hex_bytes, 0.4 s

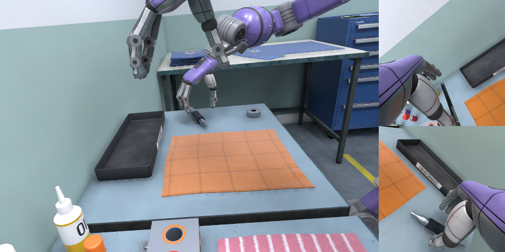R 9 245 675, 0 100 0, -97 0 -26, 57, tips 15 11 125, 21 83 125, 4 83 125, -12 84 122. L -16 65 364, 0 100 0, 100 0 -2, 96, tips 15 12 123, 21 -106 124, 4 -106 125, -13 -107 122. Base. Camera 1096, -4 41 91, 100 9 0

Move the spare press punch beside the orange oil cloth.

78180880A8027FE7EE68A800800800800800800800800800800800800800800800800800800000800800800800800800800800800800800800800800800
